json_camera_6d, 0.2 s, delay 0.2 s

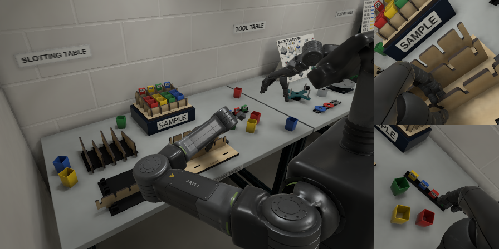R 375 -128 1012, 1 85 53, -65 -39 65, 96, tips 15 -12 123, 21 106 124, 4 106 125, -13 107 122, -28 104 102. L 73 91 962, -2 82 57, 54 49 -69, 14, tips 15 -32 125, 24 -61 126, 7 -61 125, -10 -42 59, -22 -41 53. Base. Camera 634, -1 -85 -53
{"right": {"position": [0.375, -0.128, 1.012], "rotation": [-0.761, 0.348, -0.548, -0.649, -0.394, 0.651], "gripper": 0.096, "thumb": [0.015, -0.012, 0.123], "index": [0.021, 0.106, 0.124], "middle": [0.004, 0.106, 0.125], "ring": [-0.013, 0.107, 0.122], "little": [-0.028, 0.104, 0.102]}, "left": {"position": [0.073, 0.091, 0.962], "rotation": [0.841, -0.290, 0.458, 0.541, 0.486, -0.686], "gripper": 0.014, "thumb": [0.015, -0.032, 0.125], "index": [0.024, -0.061, 0.126], "middle": [0.007, -0.061, 0.125], "ring": [-0.010, -0.042, 0.059], "little": [-0.022, -0.041, 0.053]}, "base": [0.000, 0.000, 0.000]}

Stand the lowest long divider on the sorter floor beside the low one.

{"right": {"position": [0.375, -0.128, 1.012], "rotation": [-0.761, 0.348, -0.547, -0.649, -0.395, 0.651], "gripper": 0.096, "thumb": [0.015, -0.012, 0.123], "index": [0.021, 0.106, 0.124], "middle": [0.004, 0.106, 0.125], "ring": [-0.013, 0.107, 0.122], "little": [-0.028, 0.104, 0.102]}, "left": {"position": [0.070, 0.072, 0.949], "rotation": [0.841, -0.290, 0.458, 0.541, 0.486, -0.686], "gripper": 0.015, "thumb": [0.015, -0.031, 0.125], "index": [0.024, -0.062, 0.126], "middle": [0.008, -0.062, 0.125], "ring": [-0.010, -0.041, 0.065], "little": [-0.022, -0.040, 0.058]}, "base": [0.000, 0.000, 0.000]}
